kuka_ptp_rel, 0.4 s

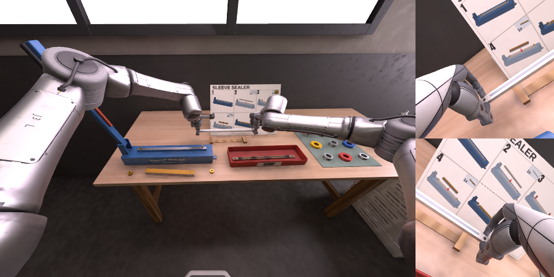R joints 73 60 -81 98 52 -55 67, 763 -256 82, 0 0 -100, 100 2 0, 1, tips 18 38 121, 19 64 123, 7 48 69, -11 45 61. L joints 102 35 -110 72 -102 46 -108, 754 51 81, 1 0 -100, -100 -3 -1, 1, tips 18 -39 121, 19 -65 123, 7 -47 71, -11 -45 62. Torso joints 704. Base. Head 0 40. Camera 143 -2 552, 76 0 -65, 0 -100 0

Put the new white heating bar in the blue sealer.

R: PTP_REL {A1 3.65, A2 -0.70, A3 1.10, A4 5.97, A5 0.63, A6 -6.61, A7 4.73}
R: GRIP(0.0)
R: SET_ring({ring_x 0.0, ring_y 1.3, ring_z -0.1})
L: PTP_REL {A1 3.26, A2 8.31, A3 -0.11, A4 8.40, A5 0.36, A6 0.98, A7 -0.89}
L: GRIP(0.3)
L: SET_middle({middle_x 0.0, middle_y -1.0, middle_z -1.9})
SET_torso({t1 -2.4})
